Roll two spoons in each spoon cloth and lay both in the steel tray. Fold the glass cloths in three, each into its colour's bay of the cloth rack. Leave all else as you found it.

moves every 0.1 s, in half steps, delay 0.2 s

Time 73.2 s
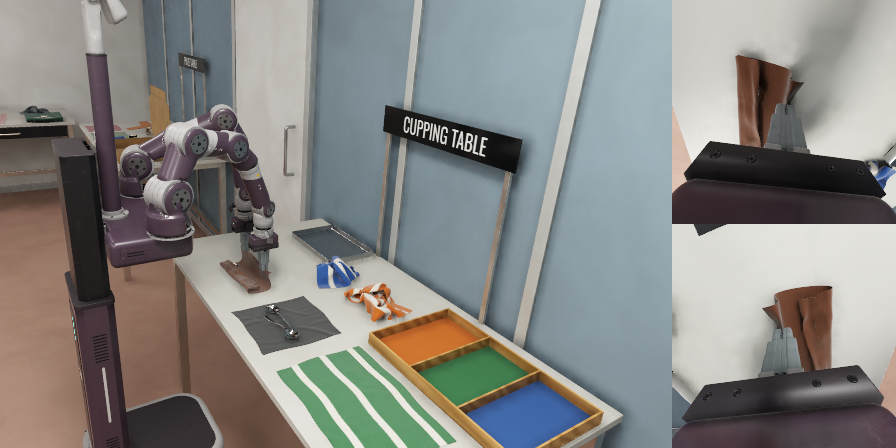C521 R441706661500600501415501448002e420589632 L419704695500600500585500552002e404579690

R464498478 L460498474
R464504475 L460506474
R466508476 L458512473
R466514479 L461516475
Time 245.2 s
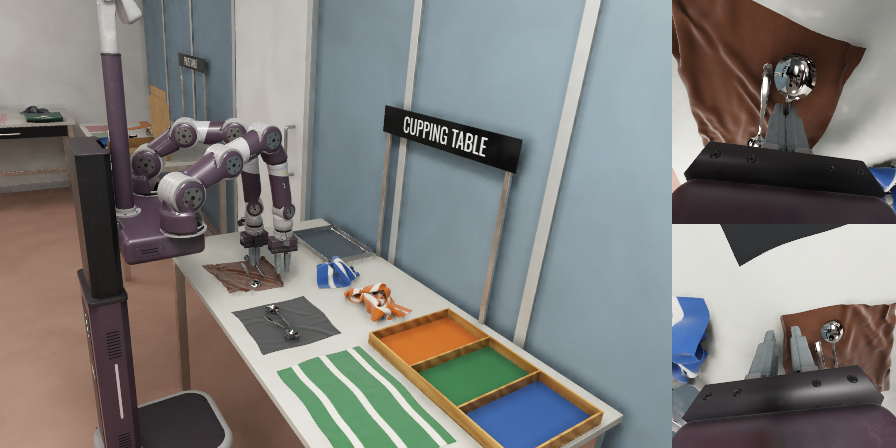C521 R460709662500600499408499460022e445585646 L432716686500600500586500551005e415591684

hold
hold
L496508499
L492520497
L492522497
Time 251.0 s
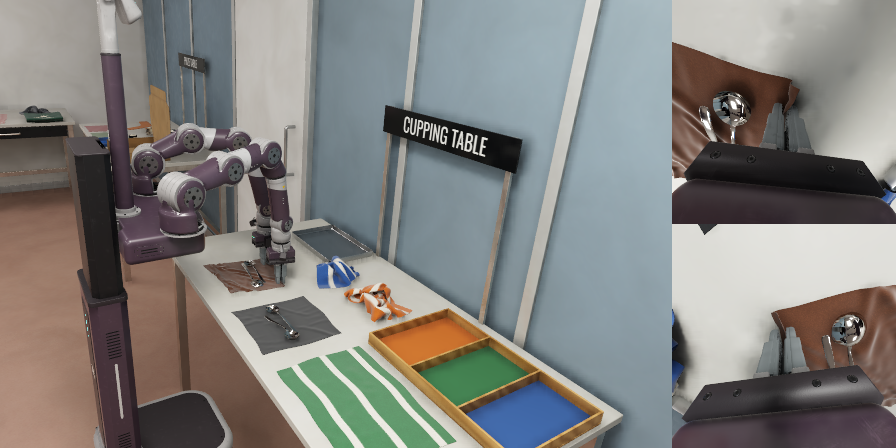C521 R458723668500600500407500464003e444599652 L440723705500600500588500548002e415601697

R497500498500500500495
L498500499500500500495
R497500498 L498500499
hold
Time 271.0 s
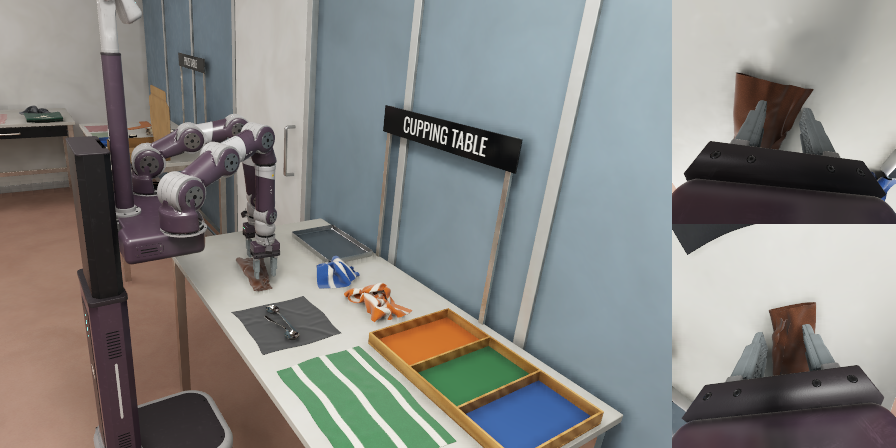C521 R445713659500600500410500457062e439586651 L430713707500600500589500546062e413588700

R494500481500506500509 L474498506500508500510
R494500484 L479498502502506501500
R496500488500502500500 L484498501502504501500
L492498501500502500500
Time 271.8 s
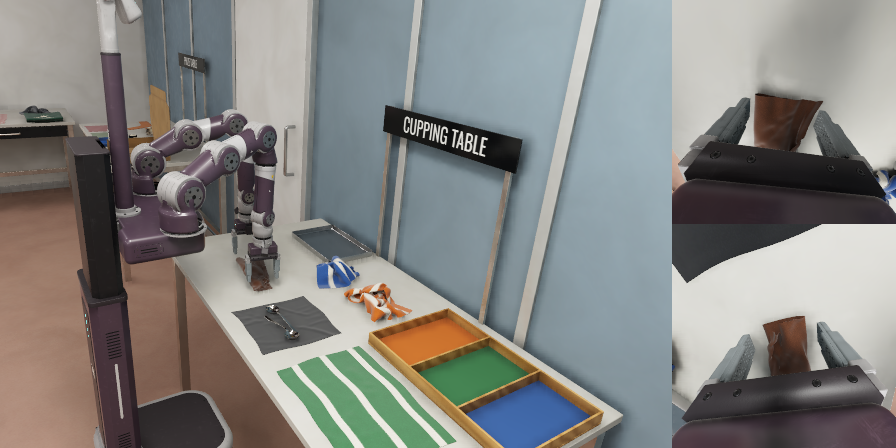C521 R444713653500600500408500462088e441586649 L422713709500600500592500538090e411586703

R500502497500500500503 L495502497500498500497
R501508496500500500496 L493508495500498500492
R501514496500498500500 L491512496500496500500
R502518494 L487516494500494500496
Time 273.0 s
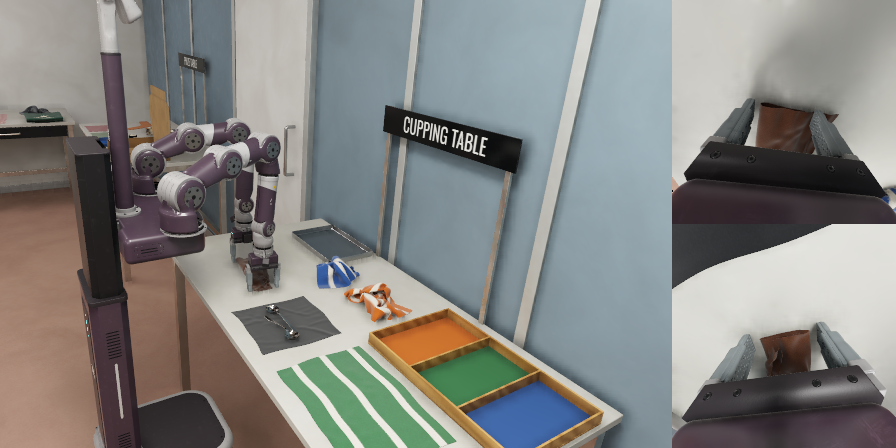C521 R445722652500600500408500460085e444595651 L419722707500600500590500543078e413595704

L497502500
L498502499
hold
hold
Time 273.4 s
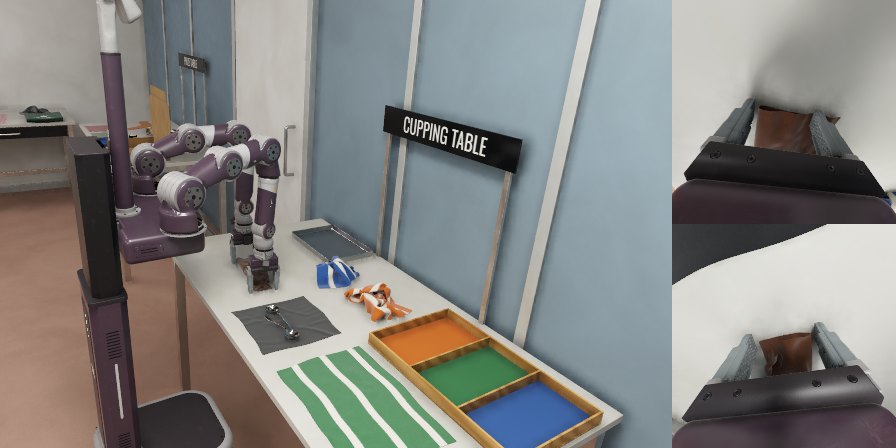C521 R444723652500600500408500460082e444596651 L419723708500600500590500543078e413596705

R498500503500500500491 L497502498500500500491
R495500507500500500482 L498502496500500500482
R495500507
R498502499 L498498499500500500500
hold
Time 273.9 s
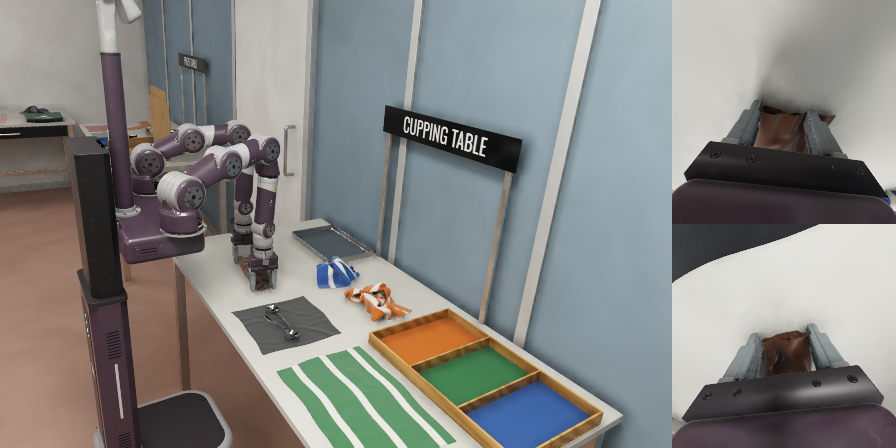C521 R444723652500600500408500460064e443596651 L419723707501600500590499543060e413596704

hold
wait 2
R500498497500500500490 L498500499500500500490
hold
R498498499
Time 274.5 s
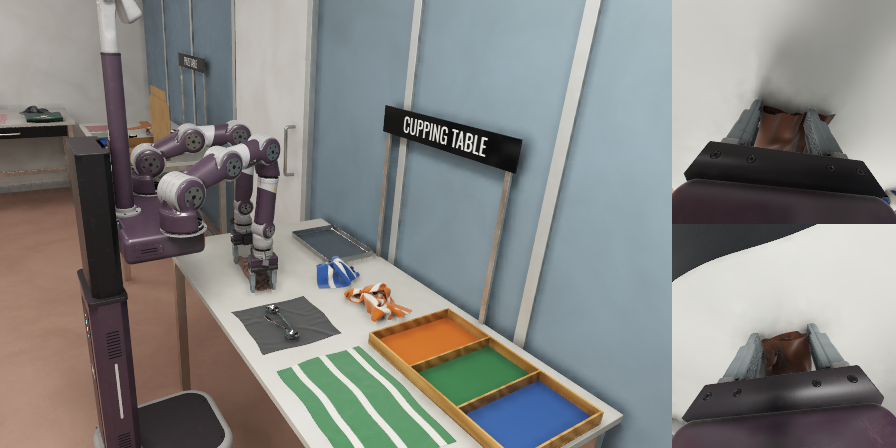C521 R444723652500600500408500460064e443596651 L419723707501600500590499543060e413596704

hold
R500498500500500500490 L500498497500500500490
R500498500500500500490 L500500497500500500490
hold
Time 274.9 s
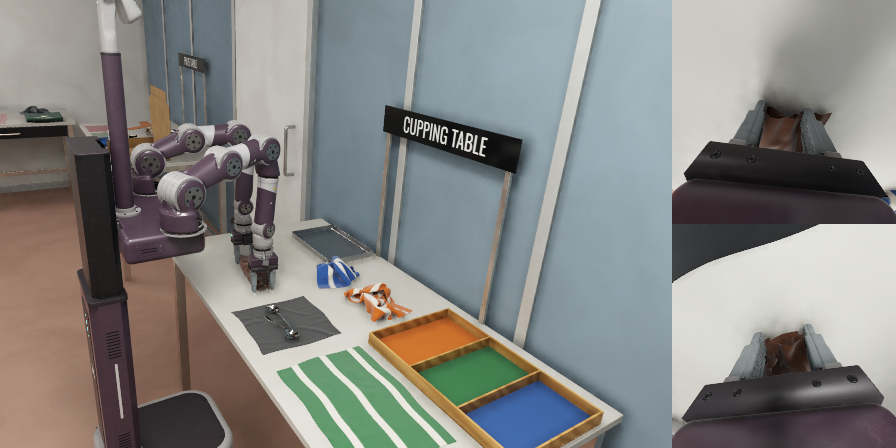C521 R444723652500600500408500460044e443596651 L419723707501600500590499543040e413596704

R498500499
R498500499500500500490 L498500499500500500491
R497498500500500500490
L500500497500500500503
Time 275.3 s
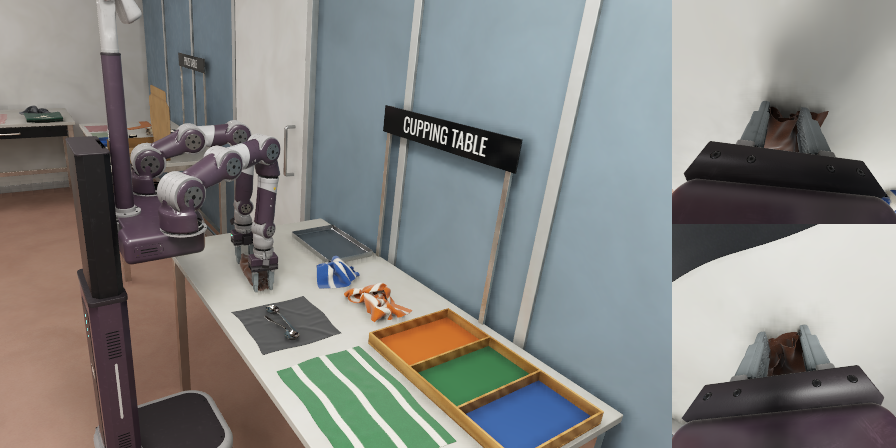C521 R444723652500600500408500460034e443596651 L420723707501600500590499543031e413596704

hold
hold
R500498500500500500493 L498500499499500502491
hold
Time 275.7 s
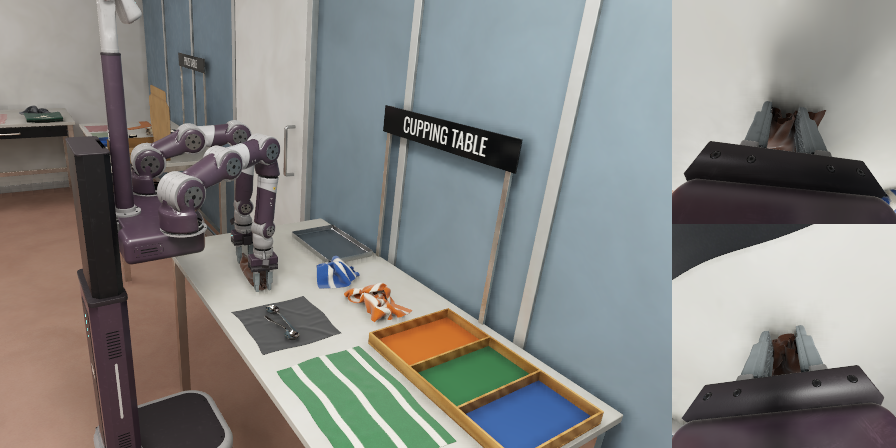C521 R444723652499600500408500460034e443596651 L420723707502600500590498543034e413596704

R498500499 L497500498500500500500
hold
hold
R498498499500500500491 L498500499500500500492
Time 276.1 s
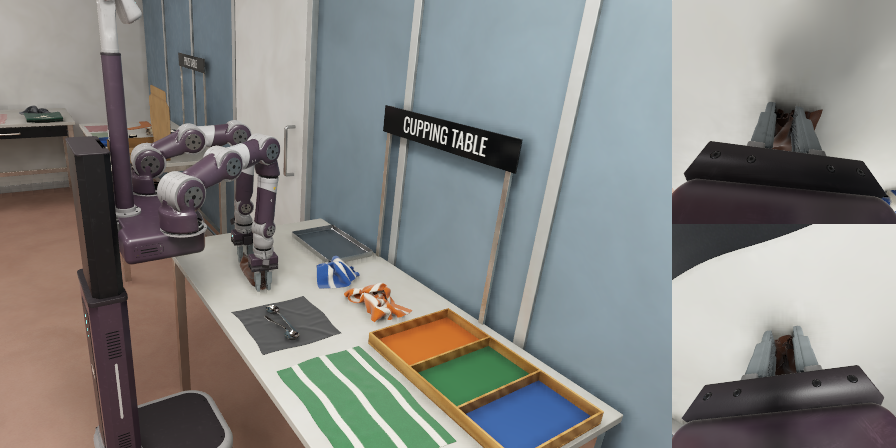C521 R444723653499600500408499460027e443596651 L420723707501600500590499543025e413596704

hold
R497498500
hold
hold
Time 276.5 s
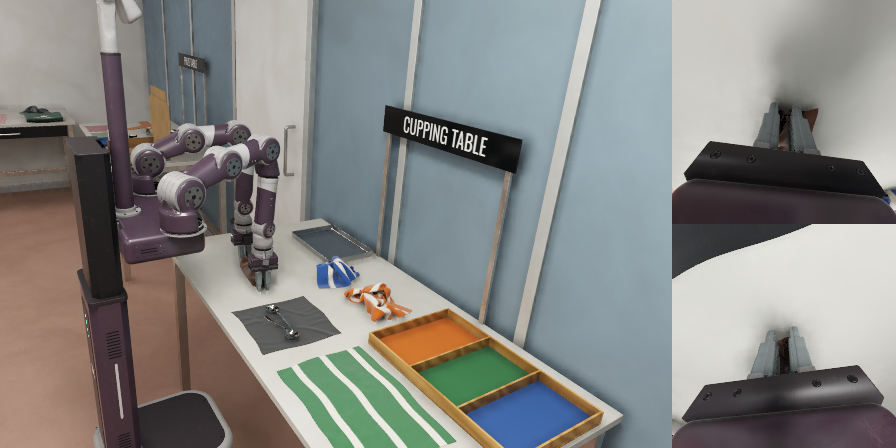C521 R444723653499600500408499460018e443596651 L420723707501600500590499543018e413596704

hold
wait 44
R498500499501500498491 L498500499500500500491
hold
R498498499500500500500
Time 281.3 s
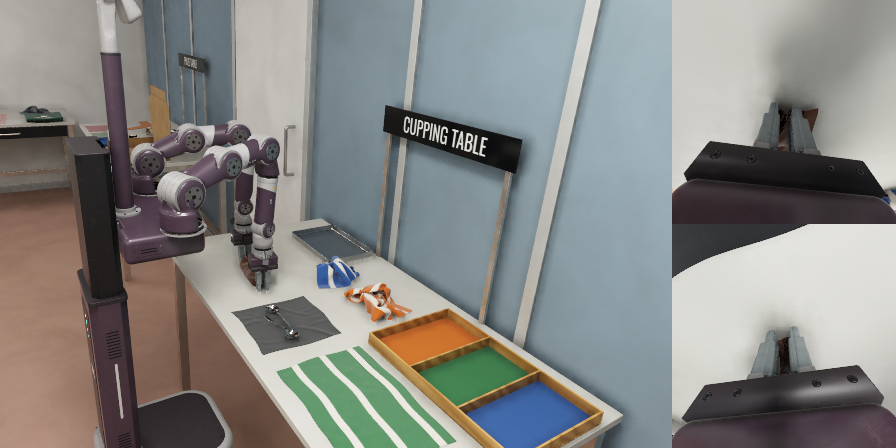C521 R444723653500600500408500460009e443596652 L420723707501600500590499543007e413596704

hold
hold
R499498502500500500495 L500500497500500500495
hold
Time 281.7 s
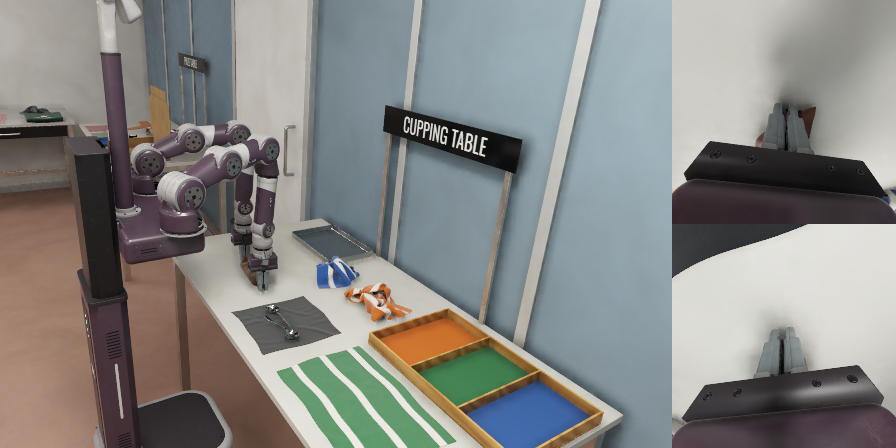C521 R444723653500600500408500460009e443596652 L420723707501600500590499543007e413596704

hold
R498500499
hold
hold
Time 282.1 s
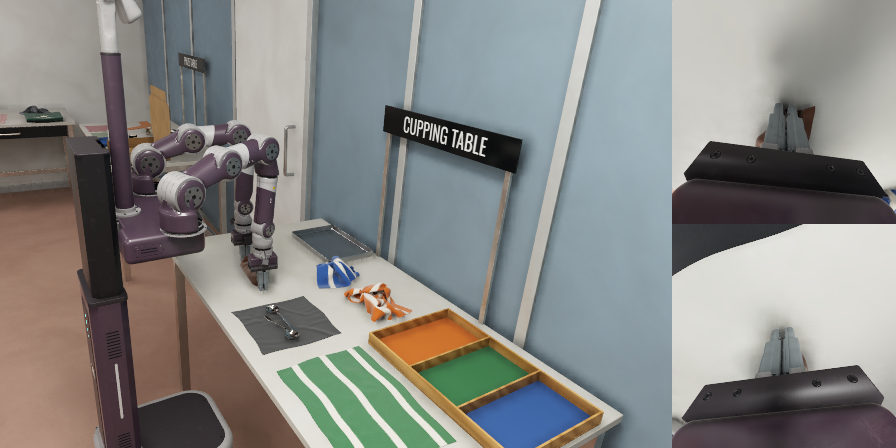C521 R444723653500600500408500460006e443596652 L420723707501600500590499543006e413596704

R498498499
hold
hold
hold
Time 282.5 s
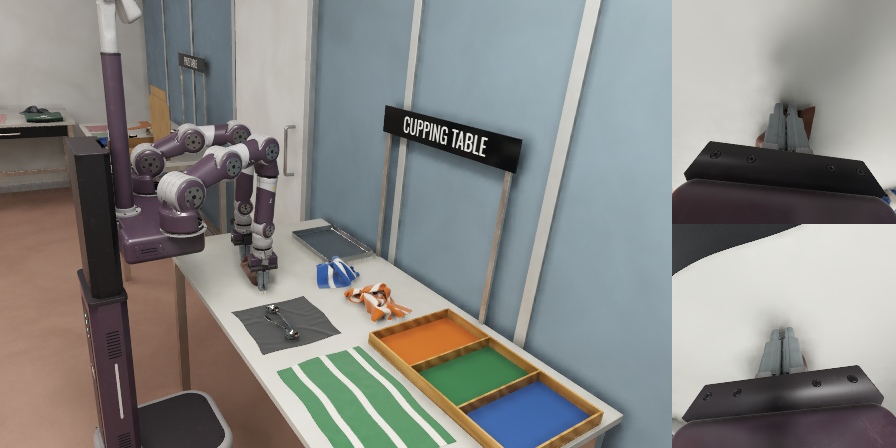C521 R444723653500600500408500460006e443596652 L420723707501600500590499543006e413596704

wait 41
R498496499 L498496499
R500490500 L498492499
R500484500 L500486500
R498480499 L501480498500500503500
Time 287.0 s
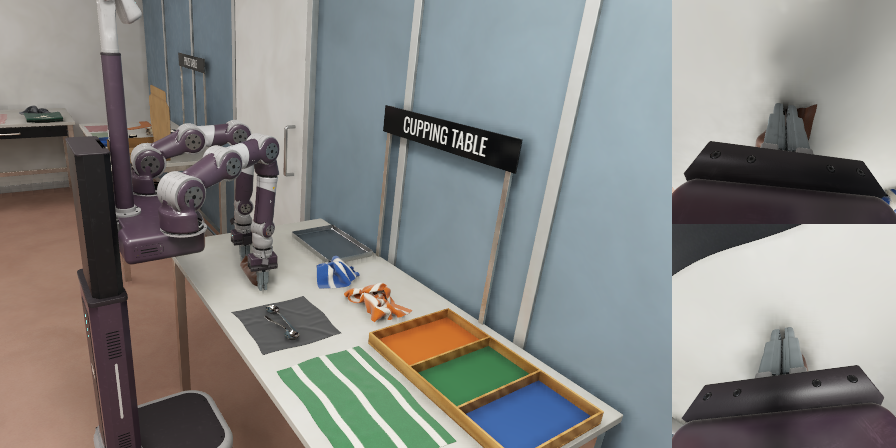C521 R444722653500600500408500460006e442595652 L420722707501600500590499543006e413595704

R500474500 L500476497
R503472500 L497474498
R506470502500496500500 L497472498500498500500
R508472503500492500500 L497472498500494500500
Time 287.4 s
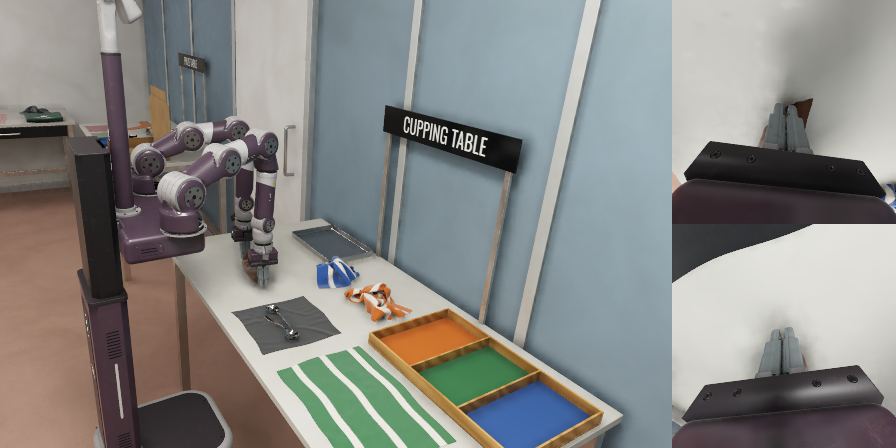C521 R444717654500600500408500460006e442590650 L420718707500600500590500543006e412591703

R508472506500492500500 L497470498500492500500
R510474507500492500500 L495472497500492500500
R513474506500492500500 L497472498500492500500
R512474504500494500500 L498472499499492502500
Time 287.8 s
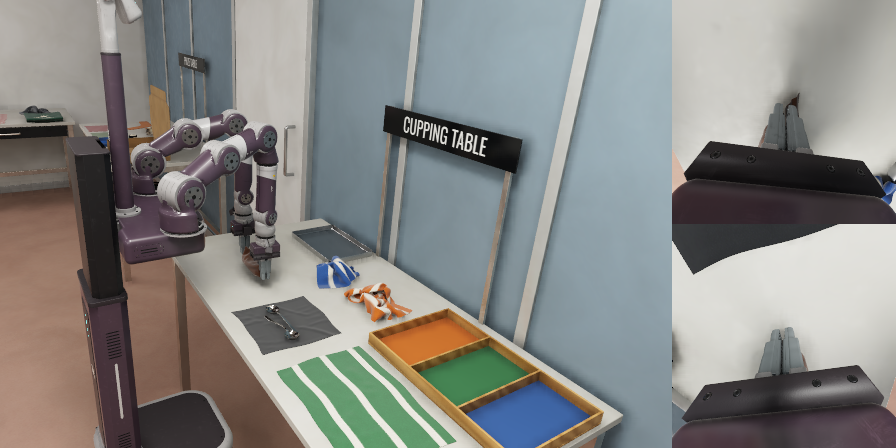C521 R446711655500600500411500455006e441584648 L419712706501600500588499548006e410585702

R509476504500494500500 L498476499499494502500
R508480506500494500500 L497480500500494500500
R507486505500496500500 L497484500
R503490502 L498488499500496500500
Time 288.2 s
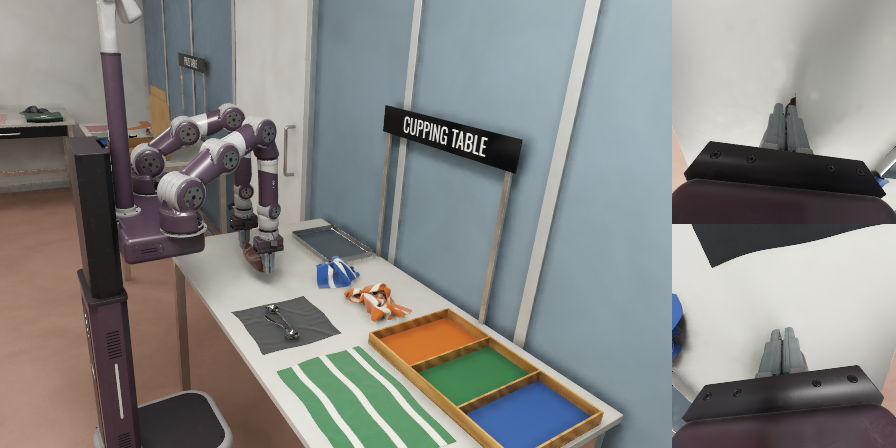C521 R449706656500600500413500450006e440580646 L419706707500600500585500553006e408580701

R500494500501498498500
hold
R498498499500500500500
hold
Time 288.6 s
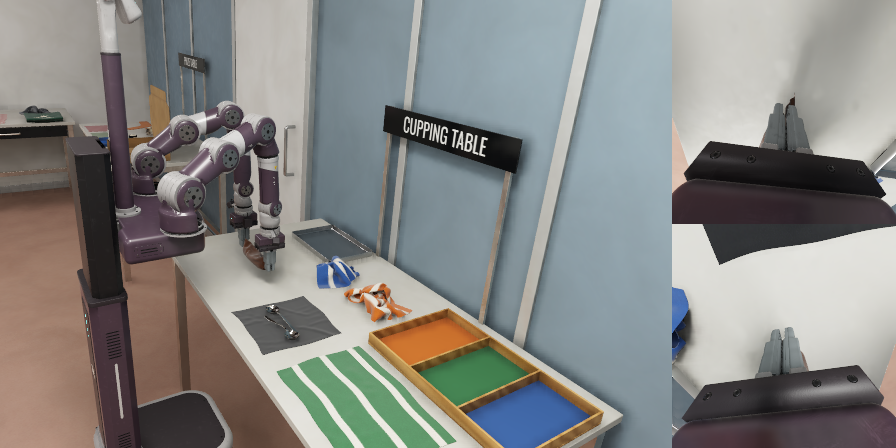C521 R449705657500600500414500449006e440579646 L419705707500600500584500554006e407579701

hold
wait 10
B501501500
B502501500
L500498500 B502501500
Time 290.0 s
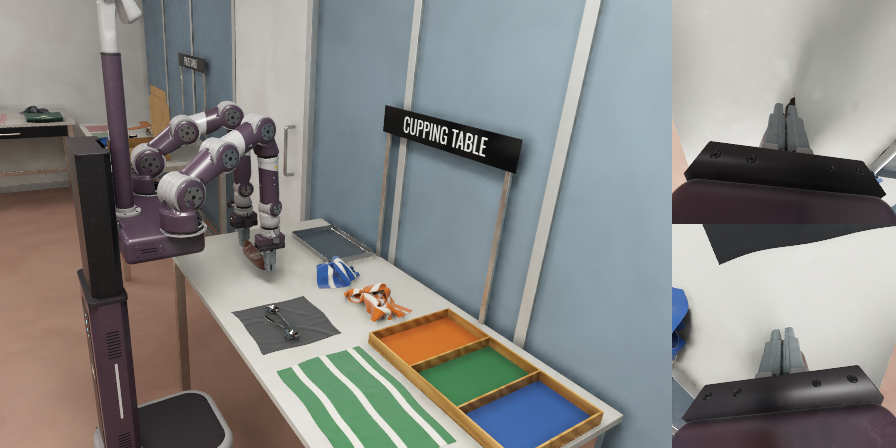C521 R450705657500600500414500449006e440579646 L419705707500600500584500554006e407579701

B502502500
hold
B502502500
B503502500
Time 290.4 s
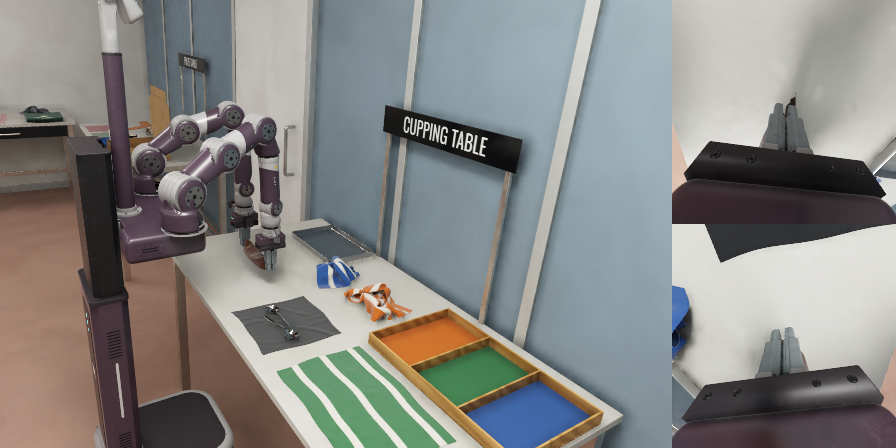C521 R450705658500600500414500449006e440579647 L420705708500600500584500554006e408579702

B503502500
B503502500
B503503500
B503503500
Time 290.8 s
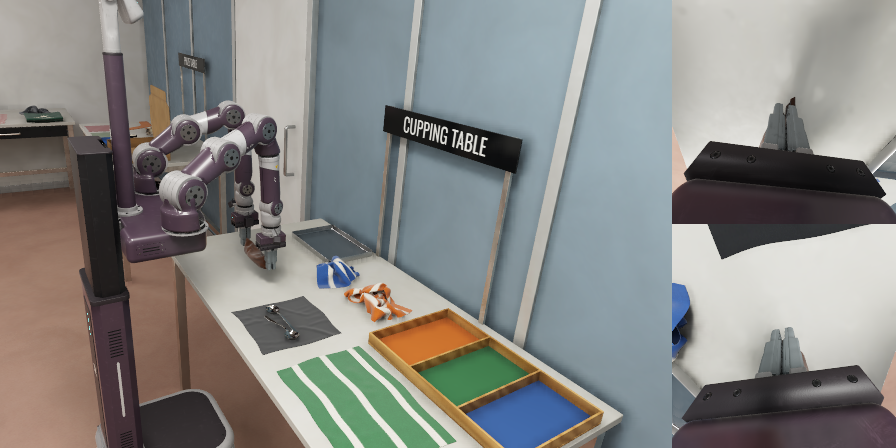C521 R451705659500600500414500449006e441579649 L420705709500600500584500554006e408579704

B504503500
B504503500
B504503500
B504503500
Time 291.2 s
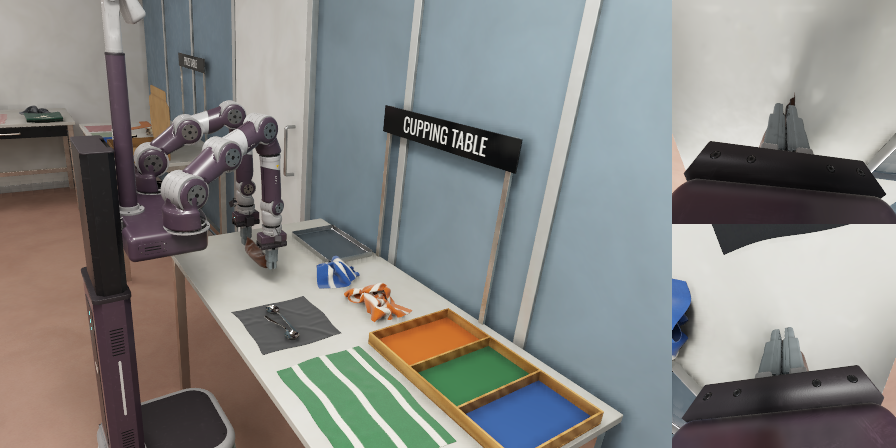C521 R451705661500600500414500449006e442579651 L420705711500600500584500554006e409579706

B504503500
B504503500
B504503500
B504503500
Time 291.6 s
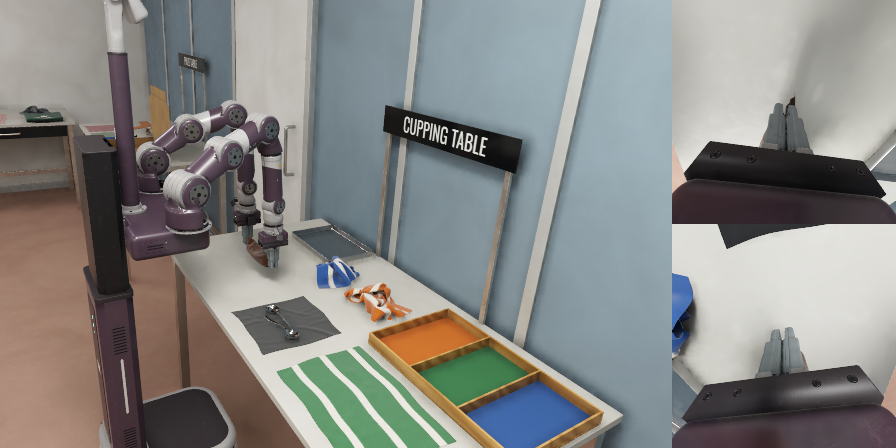C521 R452705663500600500414500449006e442579653 L421705713500600500584500554006e410579708

B504504500
B504504500
B504503500
B504503501
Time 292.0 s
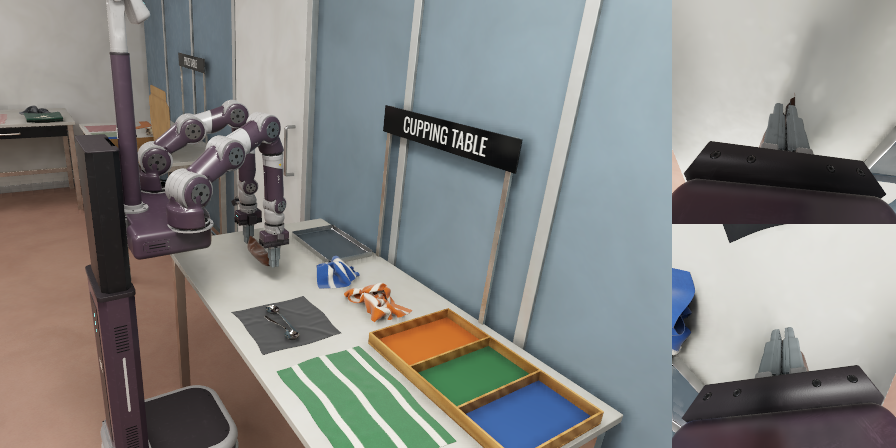C521 R453705665500600500414500449006e443579655 L422705715500600500584500554006e411579710

B504503501
B504503500
B504503500
B504503500
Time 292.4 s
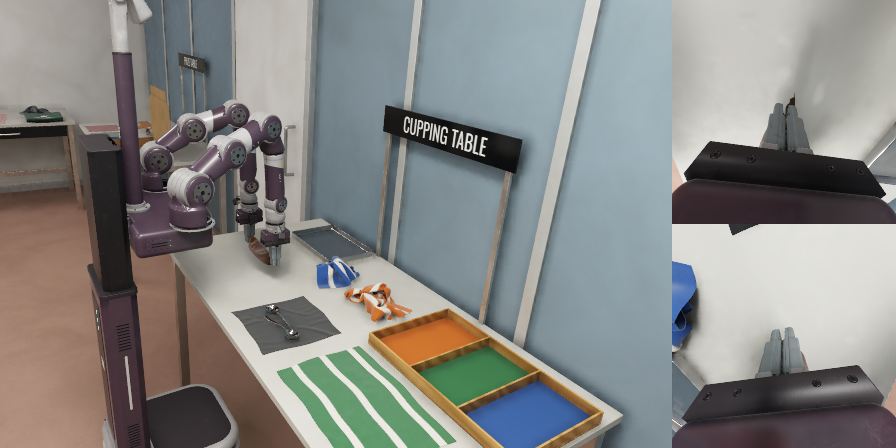C521 R453705668500600500414500449006e444579657 L423705718500600500584500554006e411579712

B503503500
B503503500
B503502500
B503502500
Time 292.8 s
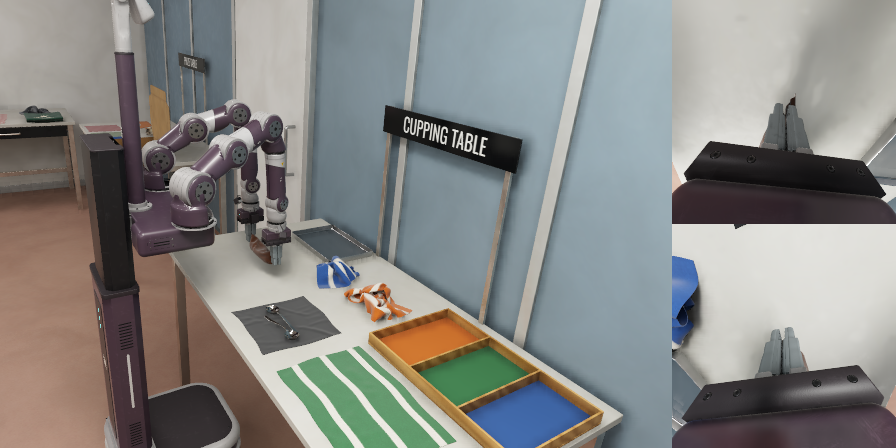C521 R454705670500600500414500449006e445579659 L423705720500600500584500554006e412579714

B503502500
B503502500
B502502500
B502502500
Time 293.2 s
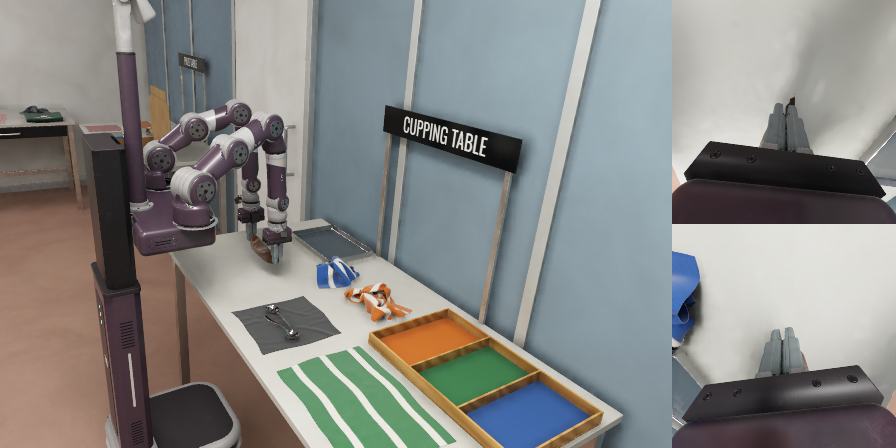C521 R455705671500600500414500449006e445579661 L424705721500600500584500554006e412579716

hold
B502501500
hold
hold
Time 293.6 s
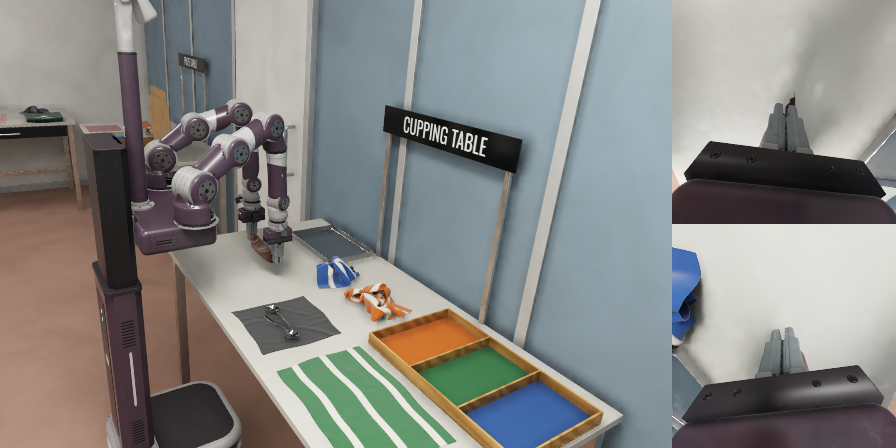C521 R455705672500600500414500449006e446579661 L424705722500600500584500554006e413579717

B500501500
hold
B503503500
B512509500
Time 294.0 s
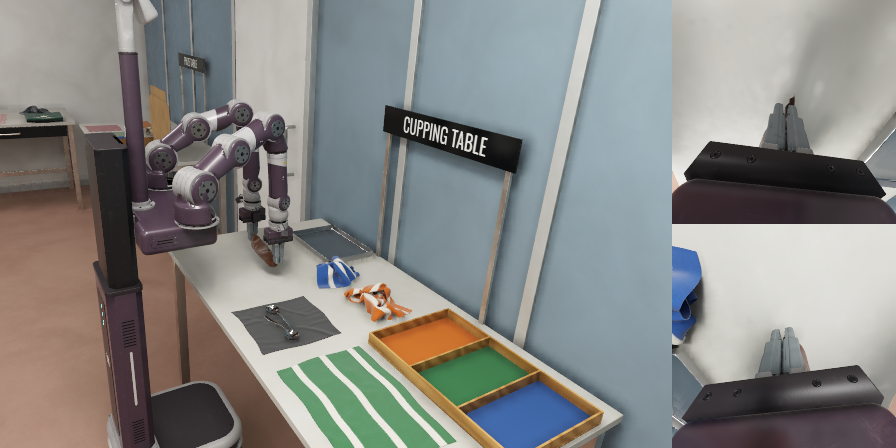C521 R455705673500600500414500449006e446579662 L424705722500600500584500554006e413579717

B524518500
B534526500
B540532501
B542534501
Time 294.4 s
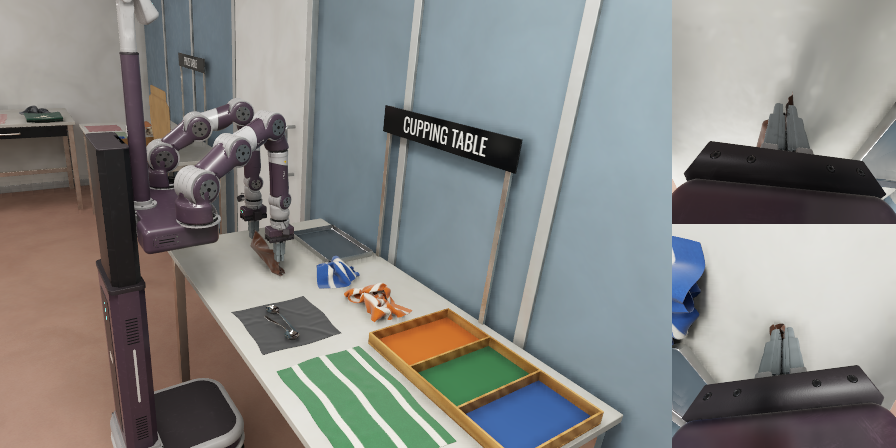C521 R458705680500600501414501449006e450579673 L427705730500600500584500554006e417579728

B540532501
B535528501
B526521500
B514511500
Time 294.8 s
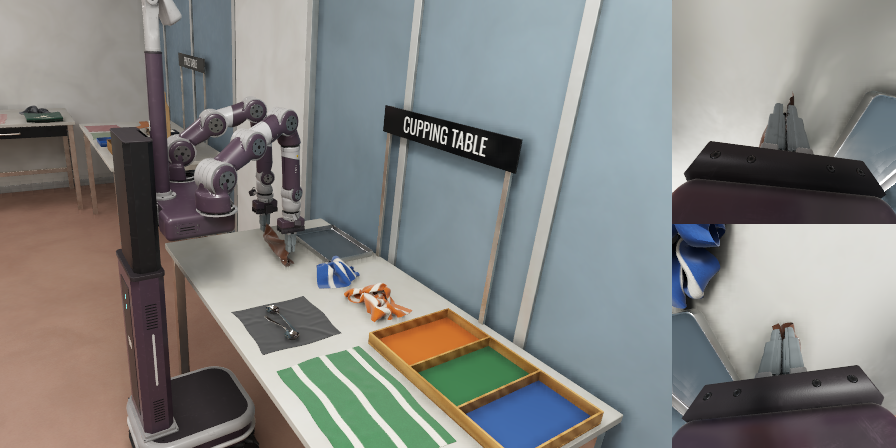C521 R466705704500600500414500449006e457579695 L435706754500600499584501554006e424579750

hold
hold
hold
hold
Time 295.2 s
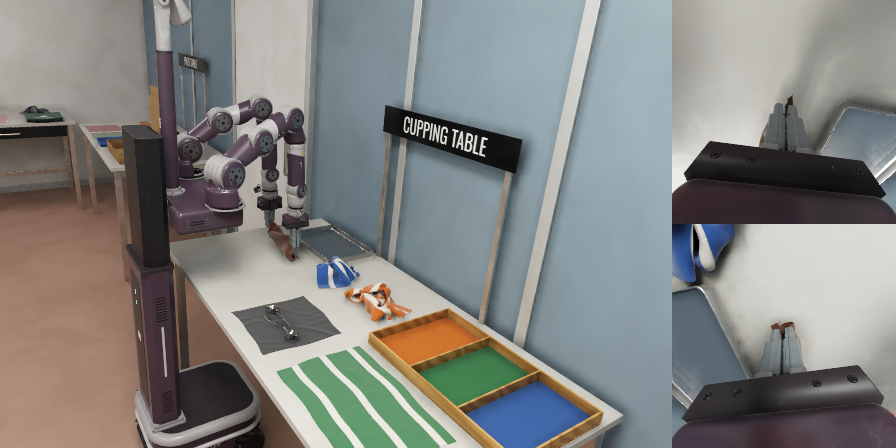C521 R468705710500600500414500449006e458579699 L437705760500600500584500554006e426579754

L501502506500500500500
L500500503
hold
hold
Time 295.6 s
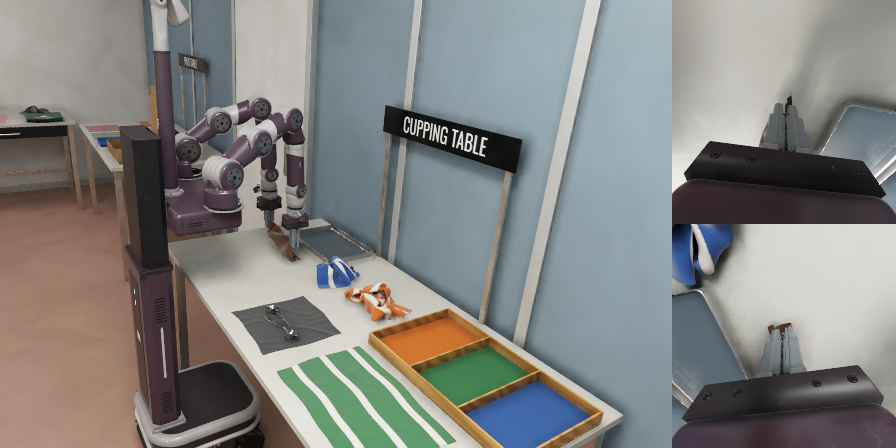C521 R468705710500600500414500449006e458579699 L437705760500600500584500554006e426579754

hold
hold
hold
hold
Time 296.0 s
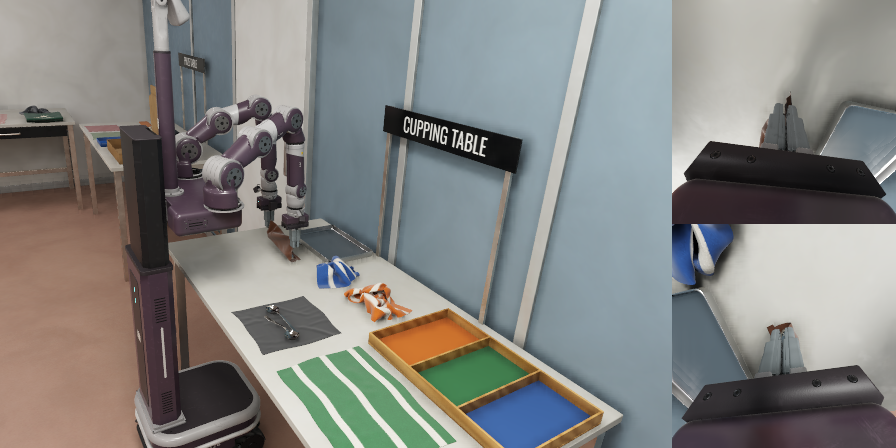C521 R468705710500600500414500449006e458579699 L437705759500600500584500554006e426579754

hold
hold
hold
hold
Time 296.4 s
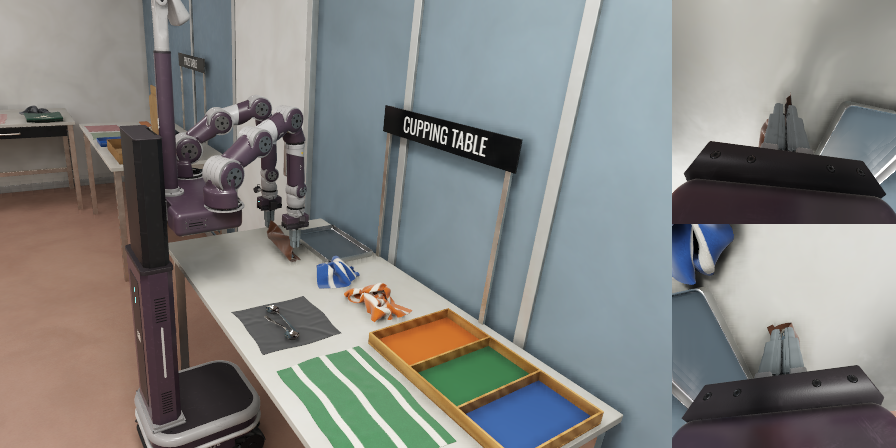C521 R468705710500600500414500449006e458579699 L437705759500600500584500554006e426579754

hold
hold
hold
hold
